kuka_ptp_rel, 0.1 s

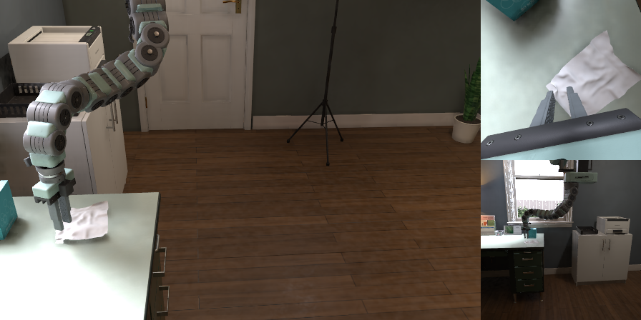R joints -21 13 31 12 44 -35 -86, 647 -192 806, 0 0 -100, -95 33 0, 25. Torso joints 302. Base. Camera 1656 231 1565, -87 6 -49, 5 100 2

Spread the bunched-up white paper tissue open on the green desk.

; hold
